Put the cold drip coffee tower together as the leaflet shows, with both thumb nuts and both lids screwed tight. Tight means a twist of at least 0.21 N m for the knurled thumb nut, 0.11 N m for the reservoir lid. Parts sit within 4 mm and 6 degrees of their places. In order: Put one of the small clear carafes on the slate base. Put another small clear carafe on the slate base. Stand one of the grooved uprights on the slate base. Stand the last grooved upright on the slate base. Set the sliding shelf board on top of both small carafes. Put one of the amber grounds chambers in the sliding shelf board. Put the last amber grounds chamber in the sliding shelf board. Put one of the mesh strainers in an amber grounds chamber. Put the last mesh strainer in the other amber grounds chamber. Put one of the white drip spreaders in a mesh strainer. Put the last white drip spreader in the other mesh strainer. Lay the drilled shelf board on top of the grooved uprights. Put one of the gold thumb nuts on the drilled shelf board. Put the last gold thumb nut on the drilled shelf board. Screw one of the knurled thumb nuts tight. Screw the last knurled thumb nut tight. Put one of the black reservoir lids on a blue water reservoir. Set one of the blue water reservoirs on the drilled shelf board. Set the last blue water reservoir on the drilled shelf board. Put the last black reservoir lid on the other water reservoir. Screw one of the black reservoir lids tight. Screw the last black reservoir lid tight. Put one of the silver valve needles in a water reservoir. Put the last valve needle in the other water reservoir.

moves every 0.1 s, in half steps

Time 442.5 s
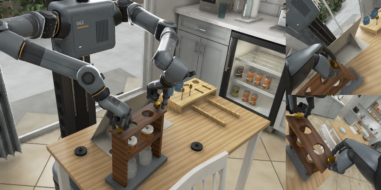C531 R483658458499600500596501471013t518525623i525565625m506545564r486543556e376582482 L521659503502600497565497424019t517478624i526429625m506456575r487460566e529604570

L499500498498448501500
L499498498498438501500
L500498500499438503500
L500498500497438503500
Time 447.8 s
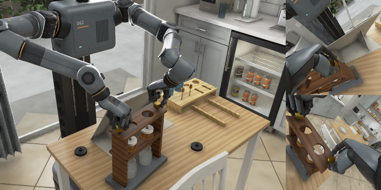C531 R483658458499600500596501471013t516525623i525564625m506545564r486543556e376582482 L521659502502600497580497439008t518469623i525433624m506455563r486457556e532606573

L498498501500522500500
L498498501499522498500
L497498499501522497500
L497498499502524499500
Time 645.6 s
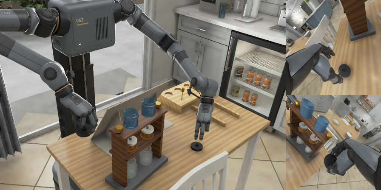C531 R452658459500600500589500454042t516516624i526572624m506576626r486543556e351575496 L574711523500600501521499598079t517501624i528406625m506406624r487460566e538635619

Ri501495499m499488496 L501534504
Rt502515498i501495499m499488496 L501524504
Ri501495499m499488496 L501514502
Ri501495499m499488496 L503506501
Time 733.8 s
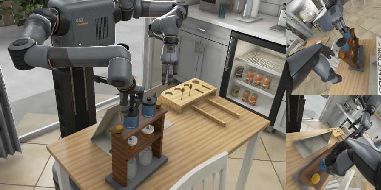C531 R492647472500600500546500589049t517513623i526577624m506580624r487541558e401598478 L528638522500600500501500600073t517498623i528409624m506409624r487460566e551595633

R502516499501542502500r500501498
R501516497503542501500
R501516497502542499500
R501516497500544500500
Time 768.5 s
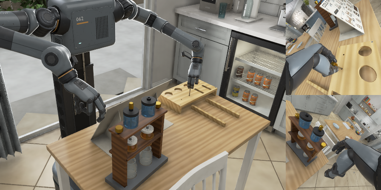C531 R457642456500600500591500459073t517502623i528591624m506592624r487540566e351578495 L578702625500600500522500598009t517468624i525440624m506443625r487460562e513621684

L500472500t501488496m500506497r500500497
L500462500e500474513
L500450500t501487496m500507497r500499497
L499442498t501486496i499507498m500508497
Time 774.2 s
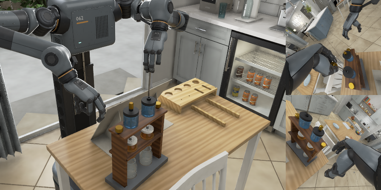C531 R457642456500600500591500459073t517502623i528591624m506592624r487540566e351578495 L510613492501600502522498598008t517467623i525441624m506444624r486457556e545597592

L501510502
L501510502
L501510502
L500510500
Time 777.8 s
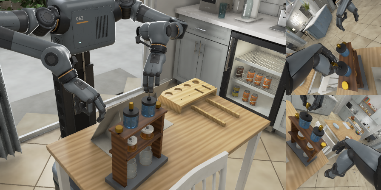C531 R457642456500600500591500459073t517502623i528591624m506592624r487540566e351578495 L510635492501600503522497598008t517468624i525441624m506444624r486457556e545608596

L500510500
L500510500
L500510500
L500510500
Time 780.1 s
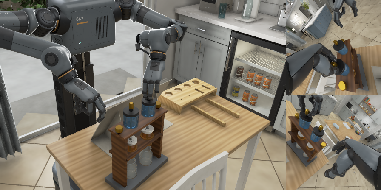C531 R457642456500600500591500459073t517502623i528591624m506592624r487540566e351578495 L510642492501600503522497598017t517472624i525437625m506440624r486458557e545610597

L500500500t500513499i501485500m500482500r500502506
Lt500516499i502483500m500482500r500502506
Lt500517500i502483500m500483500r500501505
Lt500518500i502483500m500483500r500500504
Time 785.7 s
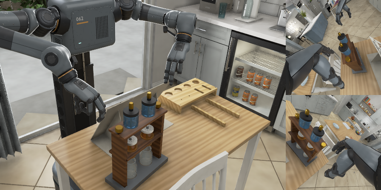C531 R457642456500600500591500459073t517502623i528591624m506592624r487540566e351578495 L536630513501600500536500593096t517513622i529395624m506393625r487460566e551604620

L570496554500510500500
L563498552500510500500
L554500545503508501500e500486536
L547500537503506501500
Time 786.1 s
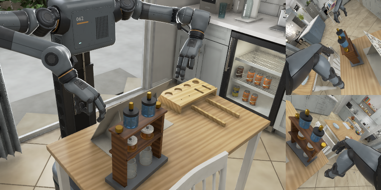C531 R457642456500600500591500459073t517502623i528591624m506592624r487540566e351578495 L549630524500600500542500591096t517513622i529395624m506393625r487460566e551602630

L540498530500506500500
L533500527500506500500
L527502522502504499500
L518500515502502499500
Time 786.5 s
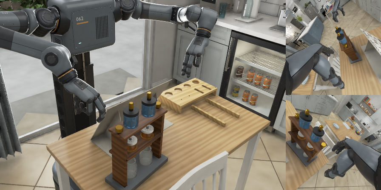C531 R457642456500600500591500459073t517502623i528591624m506592624r487540566e351578495 L555630529501600500545500589096t517513622i529395624m506393625r487460566e550601634

L512500509500502500500
L506500504
hold
hold
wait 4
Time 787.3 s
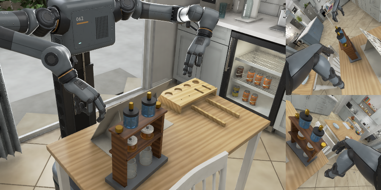C531 R457642456500600500591500459073t517502623i528591624m506592624r487540566e351578495 L556630530500600500546500589096t517513622i529395624m506393625r487460566e550601634

hold
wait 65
R492498494t500497500i500503500m500503500e496504506 Le501510497
R483496487t500492500i501508500m500508500
R472494480502498499500t500487499i501512500m500513500
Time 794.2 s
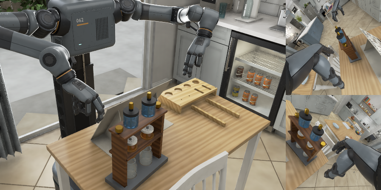C531 R455642455500600500591500459080t517499624i528595625m506595625r487540566e350578496 L556630530500600500546500589096t517513622i529395624m506393625r487460566e550602634

R463490473500496500500t500488498i501511499m500512500 L500498500
R455490467500496500500
R448488461500496500500i500502499
R448488461501494502500t500499500
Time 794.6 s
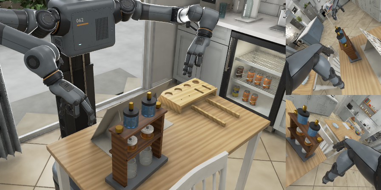C531 R446640448500600500592500462096t517487622i529605624m506607625r487540566e348572500 L556630530500600500546500589096t517513622i529395624m506393625r487460566e550602634

R453486463
R462488469500496500500
R468492475
R477496483
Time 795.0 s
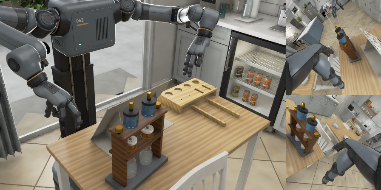C531 R438637441500600500594500465096t517487622i529602625m506607625r487540566e347569503 L556630530500600500546500589096t517513622i529395624m506393625r487460566e550602634

R485498488
hold
R497500499
R500500500500498500500
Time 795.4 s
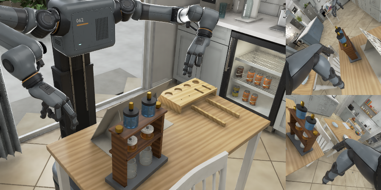C531 R436637440500600500594500465096t517487622i529602625m506607625r487540566e347569503 L556630530500600500546500589096t517513622i529395624m506393625r487460566e550602634

hold
hold
hold
hold
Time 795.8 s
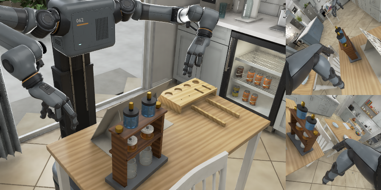C531 R436637440500600500594500466096t517487622i529602625m506607625r487540566e347569503 L556630530500600500546500589096t517513622i529395624m506393625r487460566e550602634

hold
hold
hold
hold
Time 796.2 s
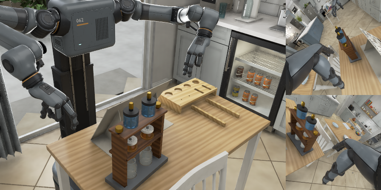C531 R436637440500600500594500466096t517487622i529602625m506607625r487540566e347569503 L556630530500600500546500589096t517513622i529395624m506393625r487460566e550602634

hold
hold
hold
hold
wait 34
done
